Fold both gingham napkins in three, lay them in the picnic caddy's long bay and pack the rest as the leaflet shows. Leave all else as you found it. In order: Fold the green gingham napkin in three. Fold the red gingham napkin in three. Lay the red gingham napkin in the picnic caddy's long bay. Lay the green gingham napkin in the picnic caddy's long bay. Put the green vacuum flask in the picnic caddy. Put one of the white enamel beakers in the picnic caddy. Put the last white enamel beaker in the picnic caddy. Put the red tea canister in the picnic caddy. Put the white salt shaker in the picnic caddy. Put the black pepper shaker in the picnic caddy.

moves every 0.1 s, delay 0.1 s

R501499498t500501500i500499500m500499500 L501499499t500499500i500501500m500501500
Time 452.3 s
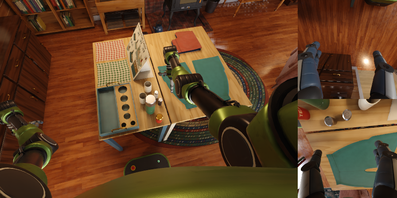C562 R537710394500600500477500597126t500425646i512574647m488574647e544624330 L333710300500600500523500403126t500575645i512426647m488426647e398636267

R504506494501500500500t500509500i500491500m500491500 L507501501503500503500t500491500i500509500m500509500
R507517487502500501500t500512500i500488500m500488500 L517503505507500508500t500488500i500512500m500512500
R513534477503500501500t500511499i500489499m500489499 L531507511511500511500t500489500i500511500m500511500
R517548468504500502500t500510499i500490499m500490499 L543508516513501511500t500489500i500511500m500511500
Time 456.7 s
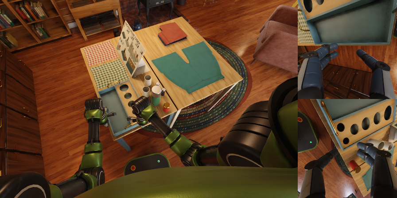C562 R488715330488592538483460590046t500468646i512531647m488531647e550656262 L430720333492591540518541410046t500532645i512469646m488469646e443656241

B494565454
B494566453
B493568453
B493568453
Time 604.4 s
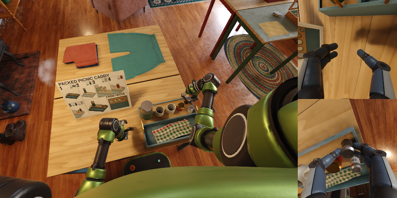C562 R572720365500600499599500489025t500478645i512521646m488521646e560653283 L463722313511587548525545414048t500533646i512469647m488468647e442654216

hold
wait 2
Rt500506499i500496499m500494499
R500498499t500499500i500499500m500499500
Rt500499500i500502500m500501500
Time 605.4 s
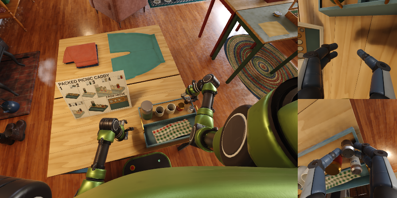C562 R572720365500600499599500489033t500474645i512524646m488525647e560653283 L463722313511587548525545414048t500533646i512469647m488468647e442654216

Ri500503500
hold
R500497499t500499500
R499487499
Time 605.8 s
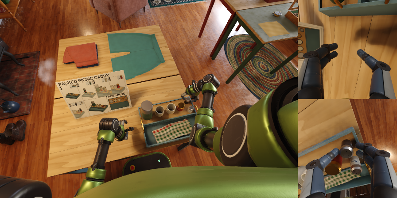C562 R572720365500600499599500489040t500471645i512528646m488529647e560653283 L463722313511587548525545414048t500533646i512469647m488468647e442654216

R499475498
R500461491502500500500
R502452482504500499500
R507448466507500498500
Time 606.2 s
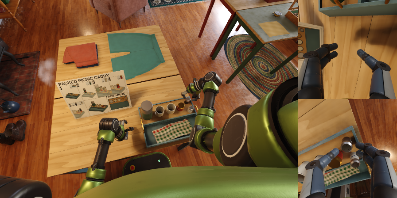C562 R572710363500600501599500489041t500470645i512528646m488529647e559654279 L463722313511587548525545414048t500533646i512469647m488468647e442654216

R510451454510500497500
R510465454510500497500
R507480463508500498500
R504492477
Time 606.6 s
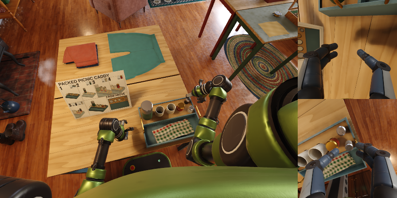C562 R575697351503599512599499489041t500470645i512528646m488529647e554656266 L463722313511587549525545414048t500533646i512469647m488468647e442654216

hold
hold
R500499498
hold
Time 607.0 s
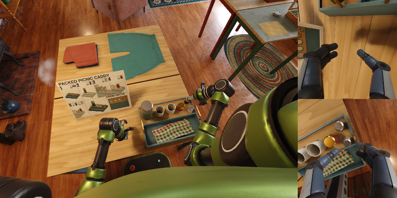C562 R576697348503599513599498489041t500470645i512528646m488529647e553656263 L463722313511587548525545414048t500533646i512469647m488468647e442654216

hold
hold
hold
hold
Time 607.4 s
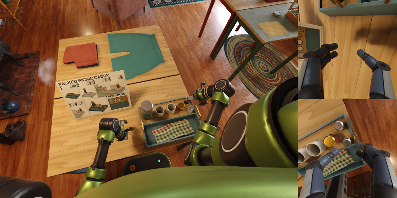C562 R576697348503599513599498489041t500470645i512528646m488529647e553656263 L463722313511587549525545414048t500533646i512469647m488468647e442654216

hold
hold
hold
hold
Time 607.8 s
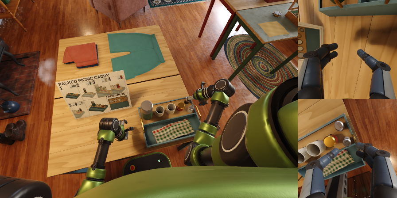C562 R575697348503599513599498489041t500470645i512528646m488529647e553656263 L463722313511587548525545414048t500533646i512469647m488468647e442654216

hold
hold
hold
hold
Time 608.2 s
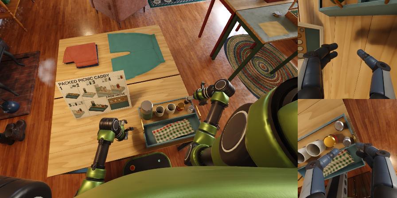C562 R576697348503599513599498489041t500470645i512528646m488529647e553656263 L463722313511587548525545414048t500533646i512469647m488468647e442654216

done
